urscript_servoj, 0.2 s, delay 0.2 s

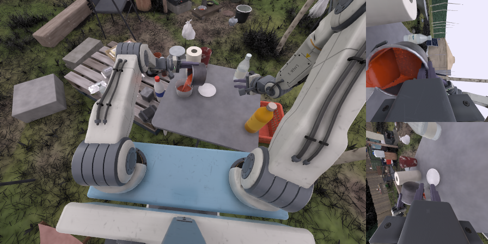R joints 20 40 128 126 40 -77, 757 -220 220, 67 31 -67, -61 -28 -74, 17. L joints 4 81 59 92 78 -49, 883 -8 214, 24 -96 -14, 4 -14 99, 4. Torso joints 730. Camera 224 6 752, 47 4 -88, 10 -100 0
servoj([0.3404, 0.6917, 2.2404, 2.2012, 0.7014, -1.3417]) # right
rq_move(202) # right
servoj([0.0744, 1.4111, 1.0242, 1.6070, 1.3536, -0.8546]) # left
rq_move(243) # left
set_torso([0.730])

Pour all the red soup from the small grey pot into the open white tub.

servoj([0.1144, 1.4489, 1.0729, 1.7376, 1.4589, -0.9622]) # left
rq_move(255) # left
